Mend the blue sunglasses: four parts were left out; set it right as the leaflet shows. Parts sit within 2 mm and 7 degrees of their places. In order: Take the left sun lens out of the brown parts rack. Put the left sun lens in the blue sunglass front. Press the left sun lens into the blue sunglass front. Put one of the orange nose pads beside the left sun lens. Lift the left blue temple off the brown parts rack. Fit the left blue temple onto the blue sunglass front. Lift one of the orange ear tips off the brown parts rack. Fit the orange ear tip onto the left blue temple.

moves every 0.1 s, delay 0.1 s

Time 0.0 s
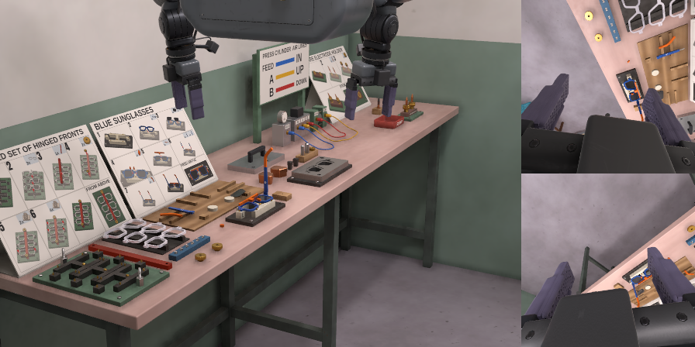C517 R563607706492599509410497457094e617517649 L456604708509599510454495589094e389494691

hold
B501500502
B503498507
B506496514
B509495521
B513494527
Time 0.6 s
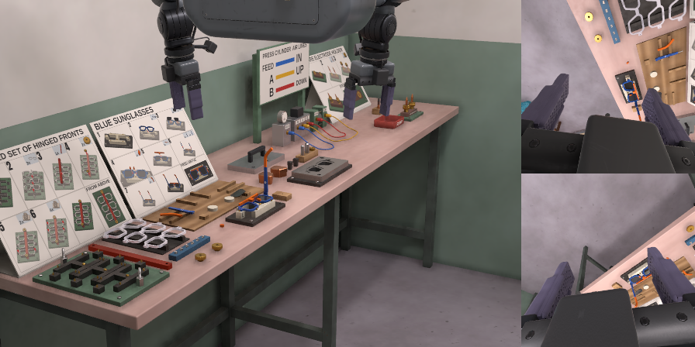C517 R561607709492599509412497454094e618517655 L455604707509599511451495587094e388494687

B516492534
B518490540
B521489546
B524488552
B526488557
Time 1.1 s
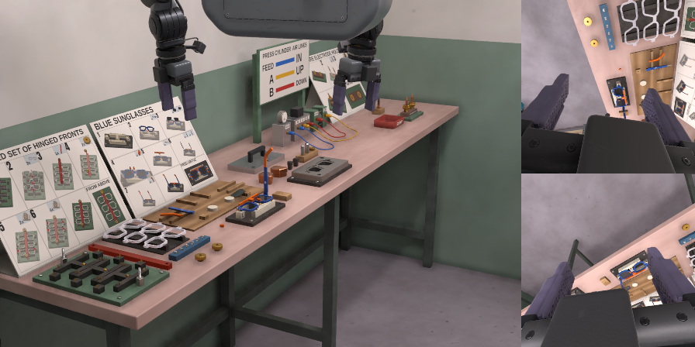C517 R555607721491599507419497442094e619517673 L450604704507599512439495579094e386494677

B528487562
B530485567
B532484571
B534484574
B536484577
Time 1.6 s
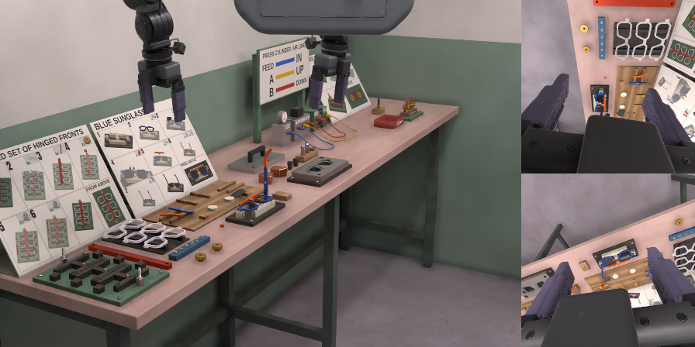C517 R539607741489599505436497423094e613517709 L441604698504599513421495561094e386494656

B537483579
B537482581
B538482583
B539482584
B539483584
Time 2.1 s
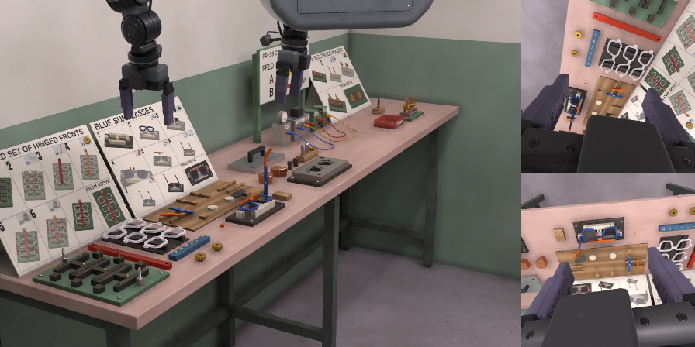C517 R513607758488599501463497407094e594517750 L433604688500599514406495534094e394494632

B538483583
B537483582
B537482580
B536483578
B535484576
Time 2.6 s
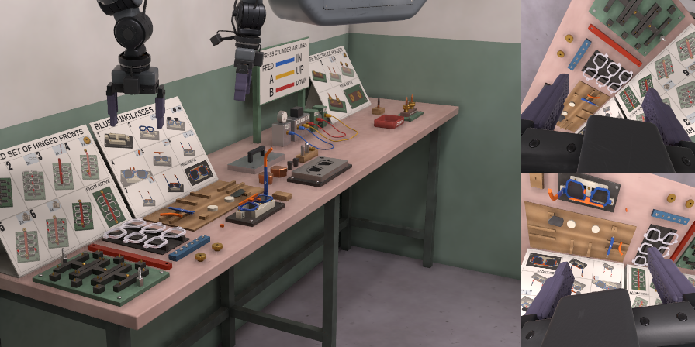C517 R480607768489599497496497400094e555517789 L429604674495599513400495501094e413494606

B533484573
B531485569
B530486565
B528486560
B525487555
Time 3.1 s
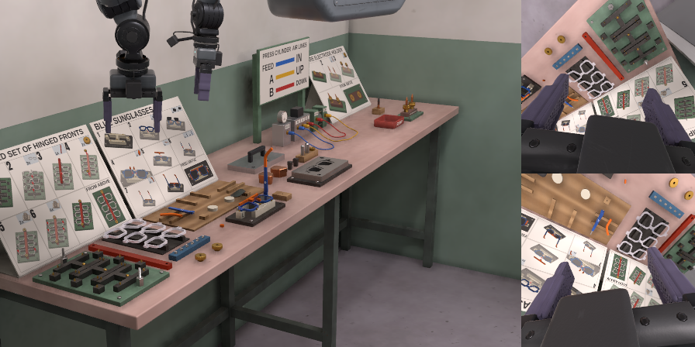C517 R456607767489599495520497402094e527517805 L428604664492599512403495477094e427494595

B522489550
B520490544
B517491537
B514493531
B511494525
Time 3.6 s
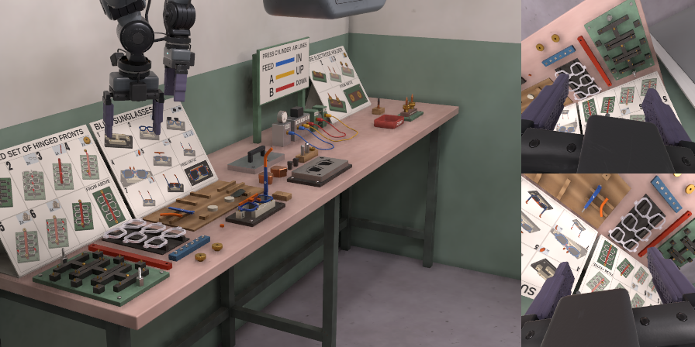C517 R439607763491599493537497407094e498517813 L430604657490599510409495460094e443494588

B508496518
B505497511
hold
hold
hold
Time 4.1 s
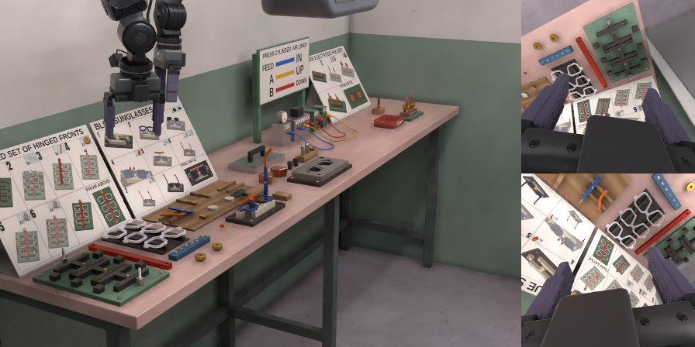C517 R435607762491599492541497409094e493517814 L430604655490599510410495456094e446494587

hold
hold
R499500500500501500500
R497503501499504500500
R493507503498509501500e503512501
R488512507497515502500e506520502
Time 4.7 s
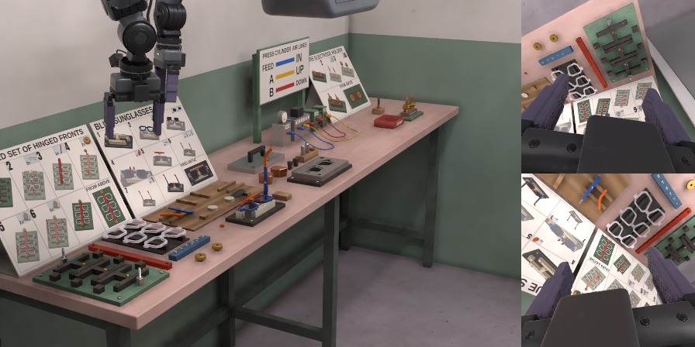C517 R434608762490599492537496407094e493520815 L430604655490599510410495456094e446494587

R485517512496521502500e508527501
R485524519495527501500e511533501
R489533527496533499500e514537500
R497541534497537497500e519541499
R507548540497539496500e522542498
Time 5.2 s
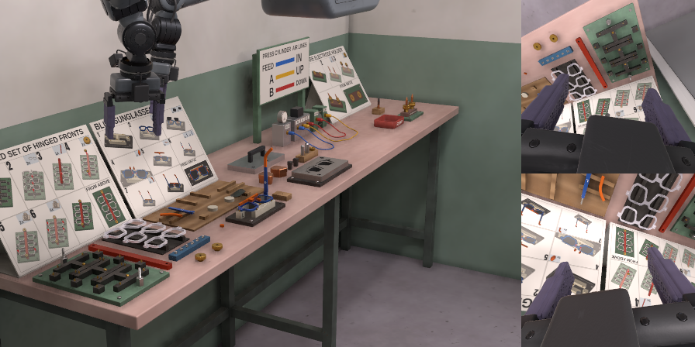C517 R428621772486599491488489401094e500538814 L430604655490599510410495456094e446494587

R519555545499541493500e525541497
R532560547501541491500e527540495
R544560543502538490500e528537495
R553558540503535489500e528532495
R556551534504531488500e526527494
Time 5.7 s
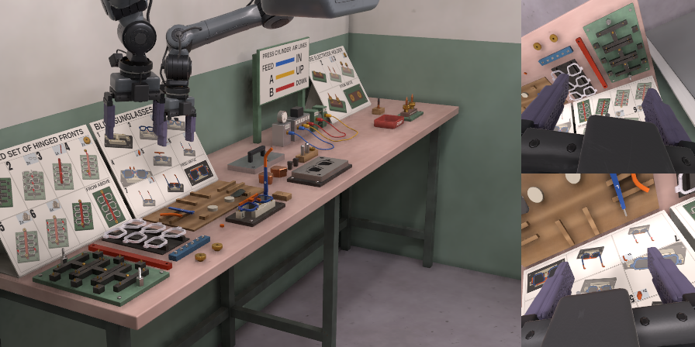C517 R444652796498600498423497436094e514558812 L430604655490599510410495456094e446494587

R553542526504525489500e522522494
R545532519504519491500e518516496
R531520512503512494500e512510497
R515509505501506497500
R504503501
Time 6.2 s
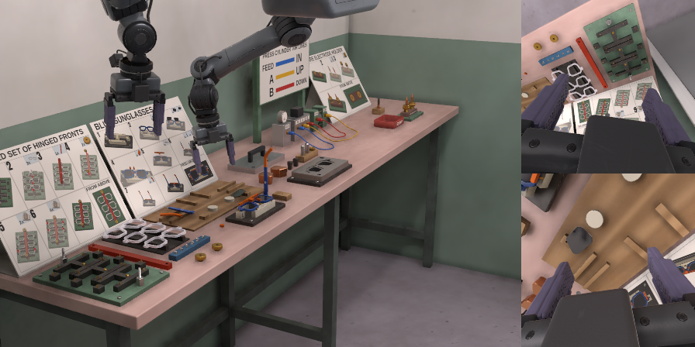C517 R467670807514599502406514469094e522566810 L431604655490599510410495456094e446494587

hold
hold
hold
hold
R502501501502510499468
R504502501504521499500
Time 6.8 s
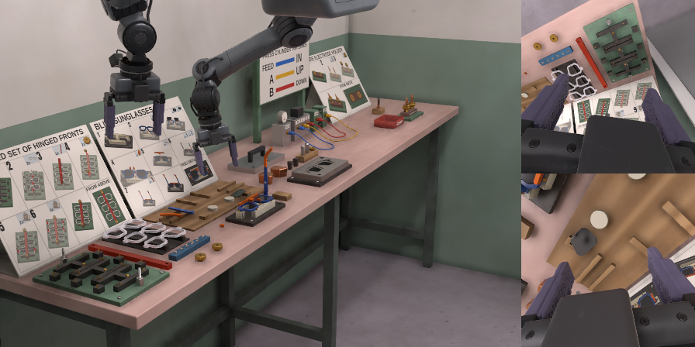C517 R468671807515599502405515472094e522566809 L430604655490599510410495456094e446494587

R507503501506528499500
R508504502507533498500
R508505502507536498500
R507505502508537498500
R509505503509537498500
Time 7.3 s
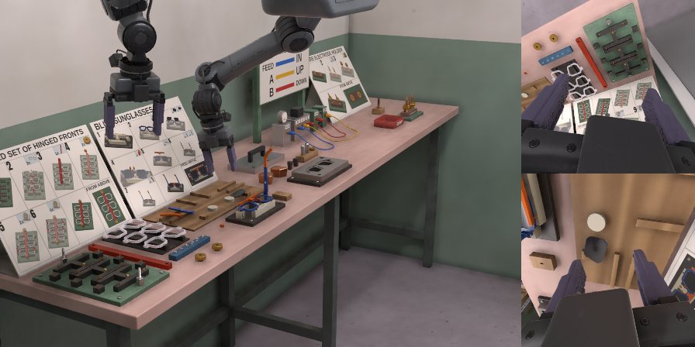C517 R471673808519598503407517532062e523569807 L430604655490599510410495456094e446494587

R508504502509537498500
R508505502509538498500
R508505503510538499500
R508505502511537499500
R509505502511536499500
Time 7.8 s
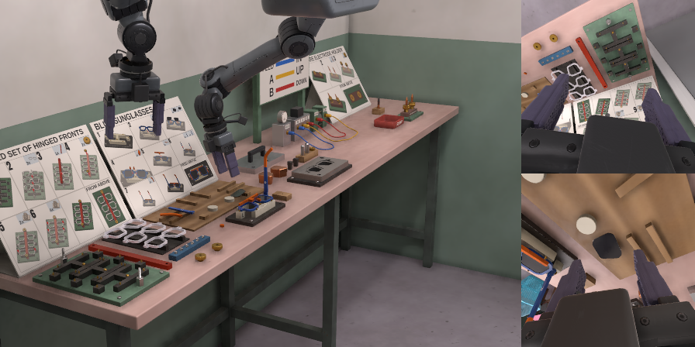C517 R476675810526596505459507591062e525573802 L430604655490599510410495456094e446494587

R508508502510534499500
R509512503509529499500
R508515502506518499500
R507516501503508500500
R504512501501503500500
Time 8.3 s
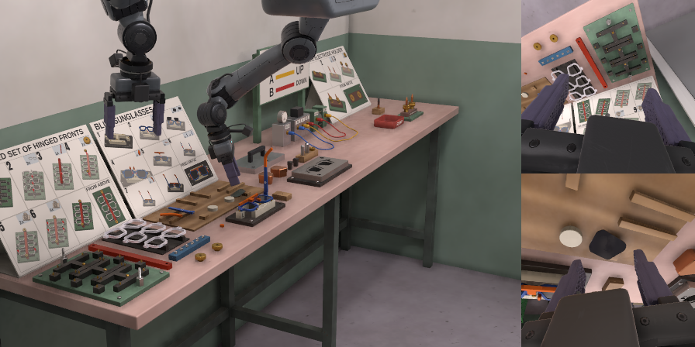C517 R481682811530595505502494600062e526575798 L430604655490599510410495456094e446494587

R502507501
R500502501
hold
hold
R500501500
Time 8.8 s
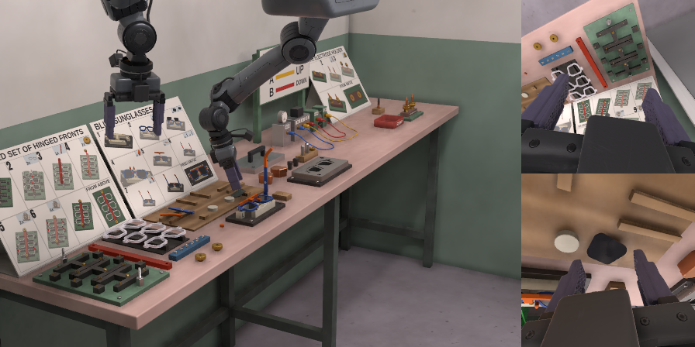C517 R481684811530595505502494600062e526575798 L430604655490599510410495456094e446494587

hold
R501500499
R501499499500501500500
R502500499
hold
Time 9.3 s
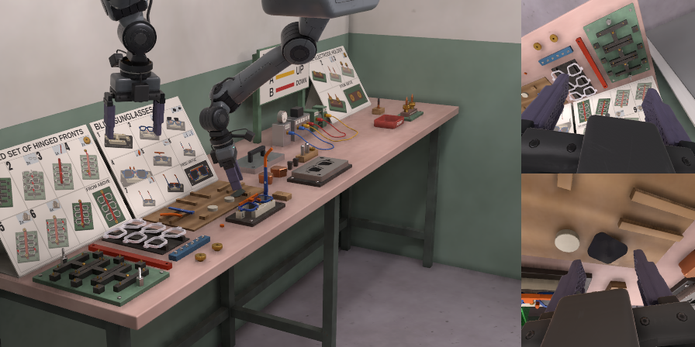C517 R482684811530595505503494600062e526576798 L430604655490599510410495456094e446494587

R500500500
hold
R500501500
R502505500
R503510501
R503511501
R503510500
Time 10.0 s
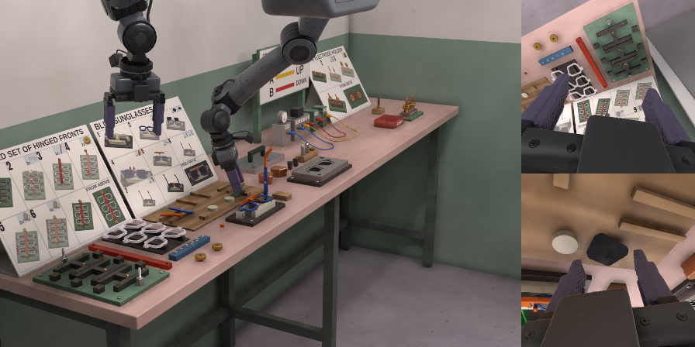C517 R483687811530595505503494600062e525576797 L430604655490599510410495456094e446494587

R503508500
R502506501
R501504501
hold
hold
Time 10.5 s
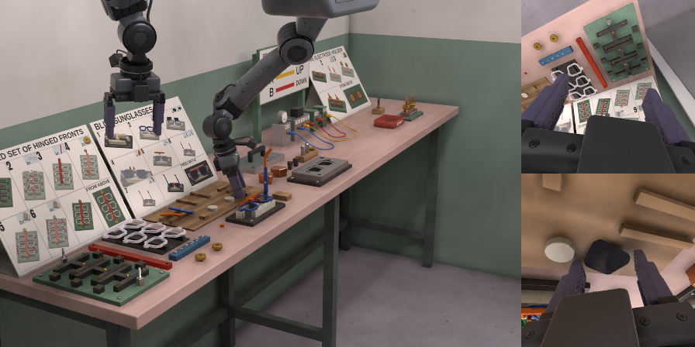C517 R484691811530595505503494600062e523576796 L430604655490599510410495456094e446494587

R500500500500500500497
R501500500500500500496
hold
hold
hold
R500500500500500500497
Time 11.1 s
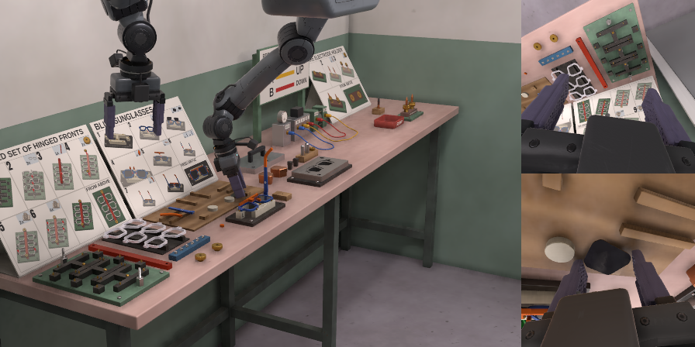C517 R484691811530595505503494600058e524576796 L430604655490599510410495456094e446494587

hold
hold
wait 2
R495487499
R491475497500499501500
R488476493499494507500
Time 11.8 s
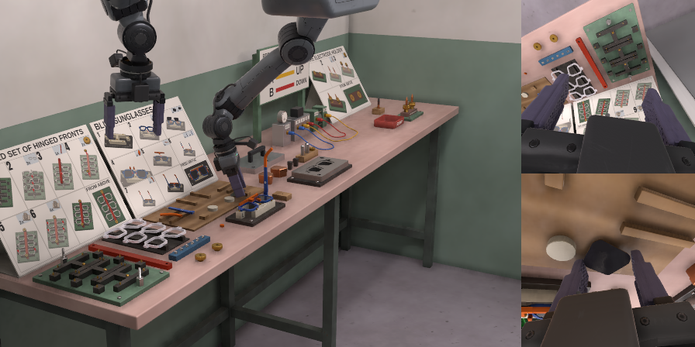C517 R483688810530595505503494600056e525576797 L430604655490599510410495456094e446494587

R488486485496489513500
R490498480494487516500
R491507480494486517500
R494513485496490513500
R497516491498494507500
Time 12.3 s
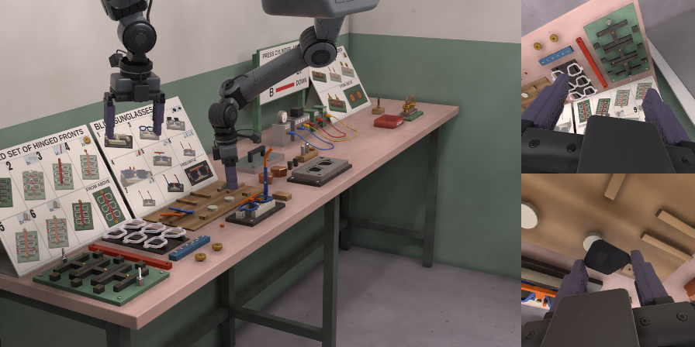C517 R477684802505600501483499599056e543579802 L430604655490599510410495456094e446494587

R497512496499497504500
R498506499
R501503500
R500502499
hold
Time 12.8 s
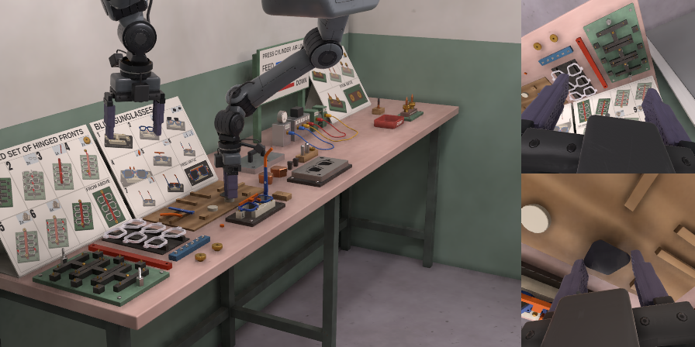C517 R476688801500600500480500598056e543579801 L430604655490599510410495456094e446494587

hold
hold
R501502500
R502504500500499501500
R502505500
R501504500
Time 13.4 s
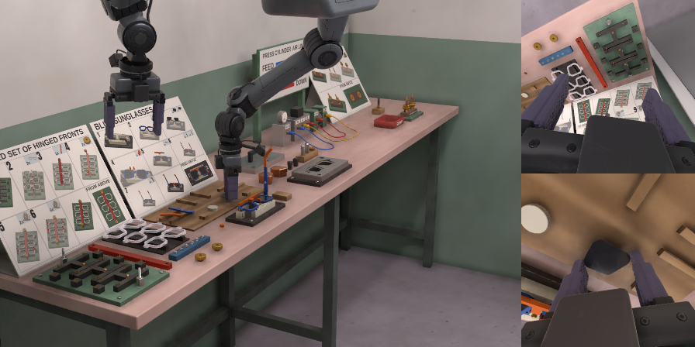C517 R477690800499600500479500598056e544580801 L430604655490599510410495456094e446494587

hold
R499500500500500500504
hold
R500500500
hold
hold
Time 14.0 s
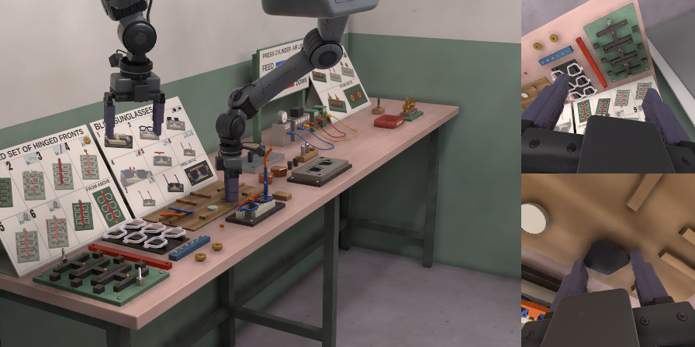C517 R477690800499600500479500598058e543580801 L430604655490599510410495456094e446494587

hold
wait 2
R500486501500501500500
R498472501500503500497
R489466506500513500500
R481467508499525499500
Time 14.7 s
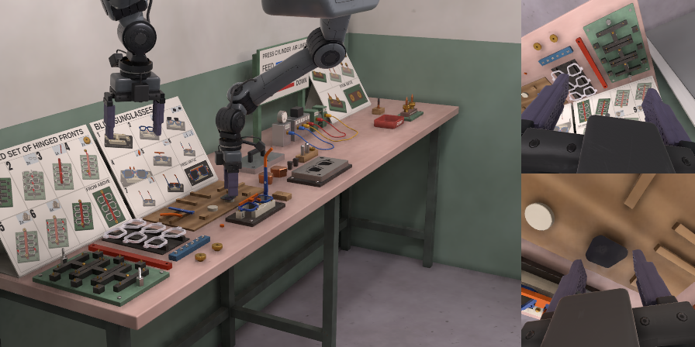C517 R476682801499600500483499599060e547579803 L431604655490599510410495456094e446494587

R479474508499534499500
R484483505500539499500
R496494498500541499497
R505502492500540500500
R514512487500536500500e518511483
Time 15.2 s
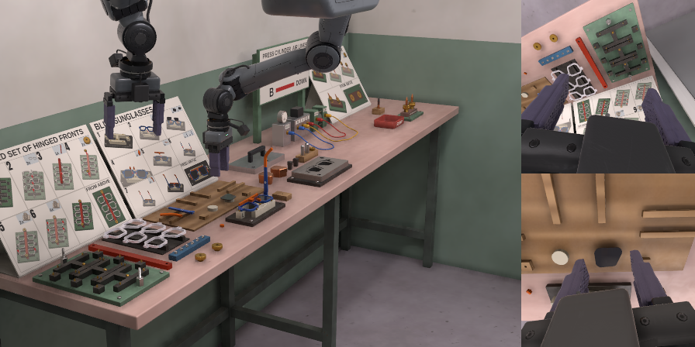C517 R469673803500600500550500587054e546584794 L430604655490599510410495456094e446494587

R518519486500531500500
R513521491501519500500
R506520496501507500500
R500513500500502500500
R500507500
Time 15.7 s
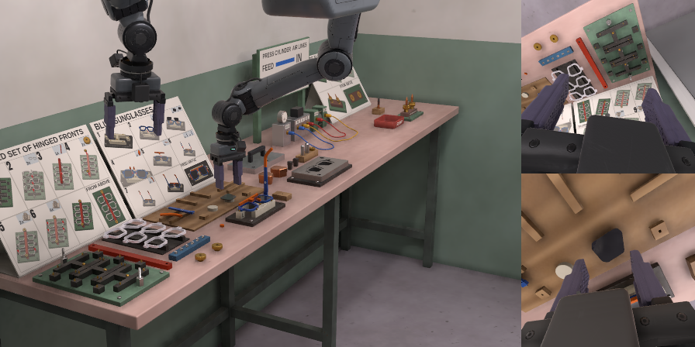C517 R475682798500600500579500562054e550586790 L430604655490599510410495456094e446494587

hold
R500501499
hold
R500500500
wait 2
R501506499
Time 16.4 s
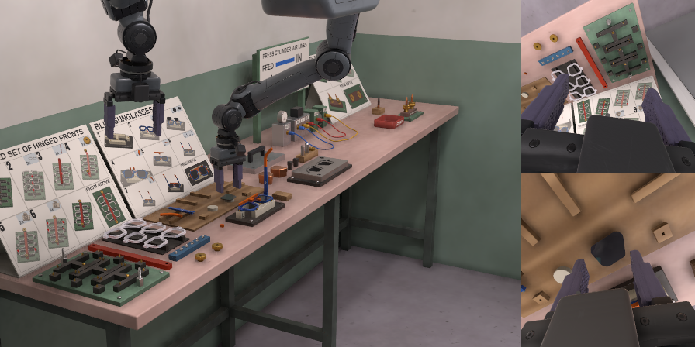C517 R475684798500600500579500561054e550586790 L430604655490599510410495456094e446494587

R501511499500500501500
R501512499
R501511500
R500509500
R499506500
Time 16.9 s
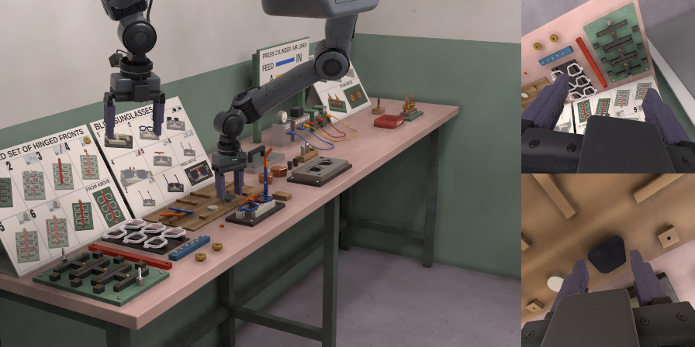C517 R476690798500600500579500561054e548586790 L430604655490599510410495456094e446494587

R499503500
hold
hold
R501500500500500500497
hold
R500500500500500500496
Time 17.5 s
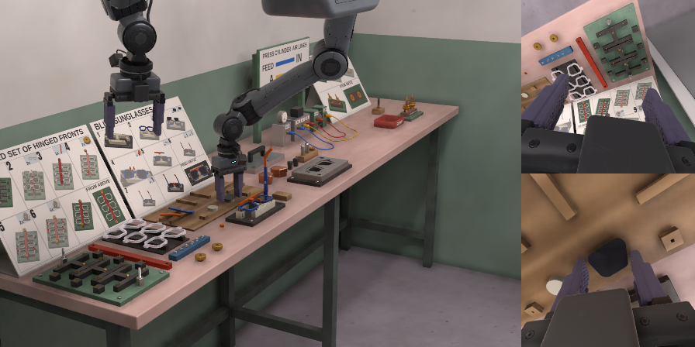C517 R475690798499600500579501561054e547586790 L430604655490599510410495456094e446494587

hold
hold
R500500500500500500497
hold
R500500500500500500497
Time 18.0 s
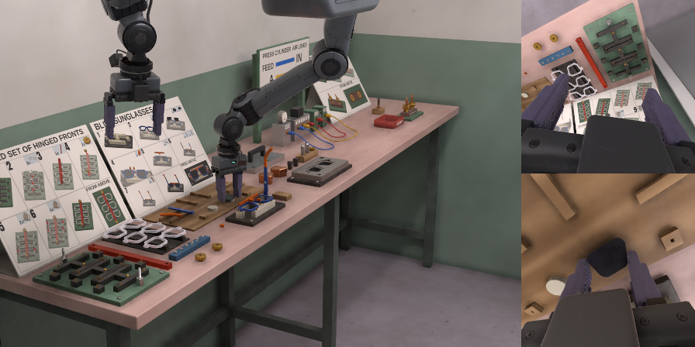C517 R475690798499600500579501561046e547586790 L430604655490599510410495456094e446494587

hold
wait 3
R500492501
R501483500
R501476499
R503475494
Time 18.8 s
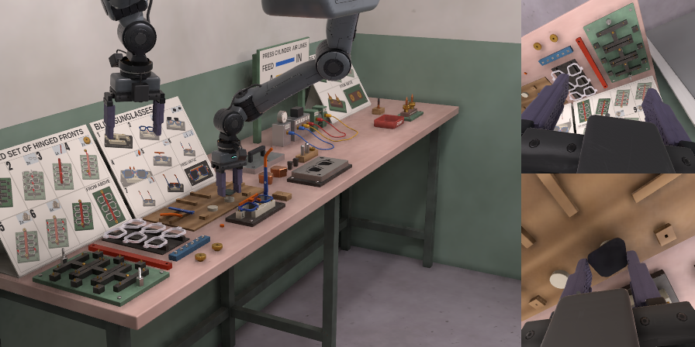C517 R476684797499600500579501561046e551586789 L430604655490599510410495456094e446494587

R507481483
R514490471
R518496462e522503489
R520498460
R519499461
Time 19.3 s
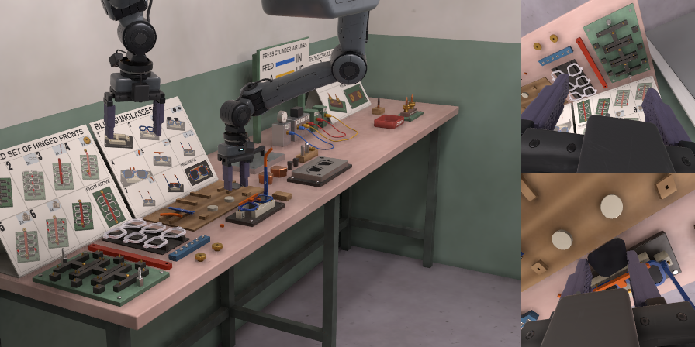C517 R483678782499600500579501561046e562588784 L430604655490599510410495456094e446494587

R518500462
R516501466
R514503472
R509508483
R504512492
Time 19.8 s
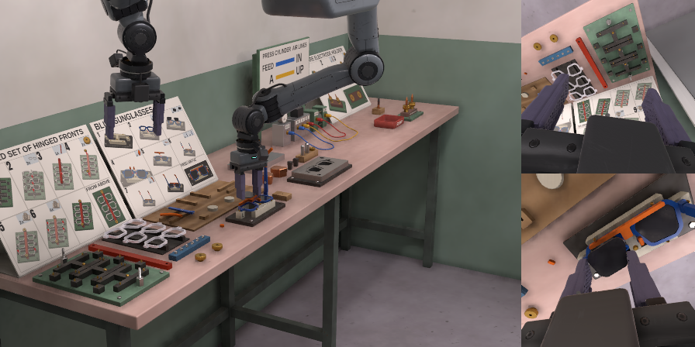C517 R491679766499600500579501561046e570588781 L430604655490599510410495456094e446494587

R501510498
R500506499
R500503499
R500502499
hold
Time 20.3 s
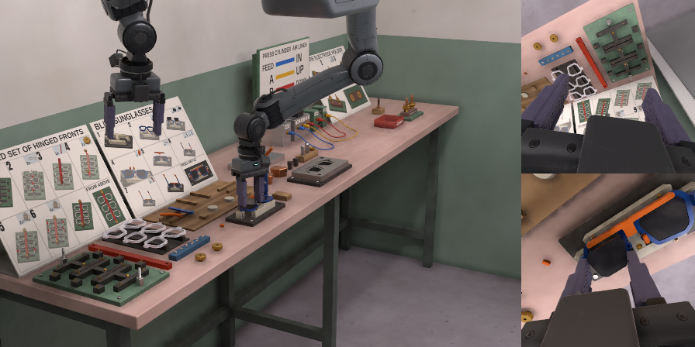C517 R491683765499600500579501561046e569588782 L430604655490599510410495456094e446494587

hold
hold
R500502501
R499504501
R499505500
R498503500500499501500
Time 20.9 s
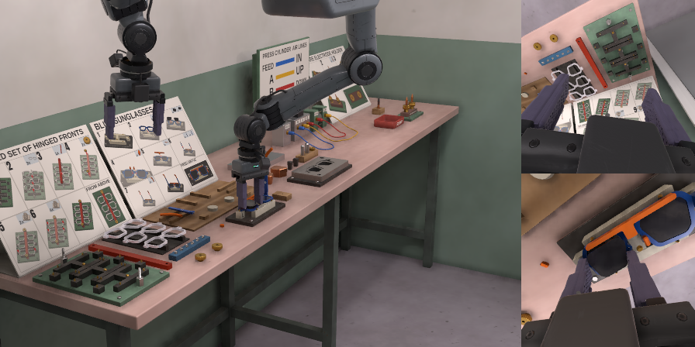C517 R491684765499600500579501561046e568588782 L430604655490599510410495456094e446494587

R499502500
R500501501500500500505
hold
hold
hold
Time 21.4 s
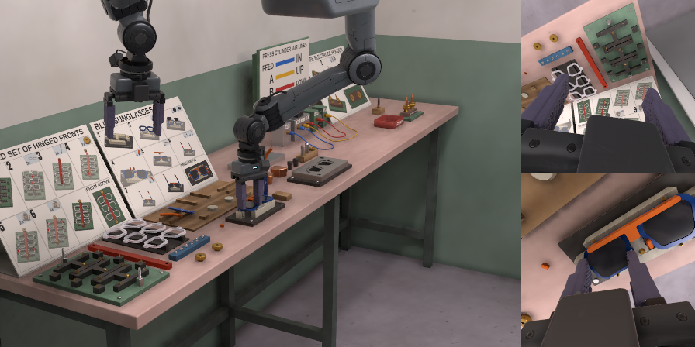C517 R491685765499600500579501562047e568588782 L430604655490599510410495456094e446494587

hold
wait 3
R500498500
R500496500500500500460
R499497502500500499460
R498499504500500499460
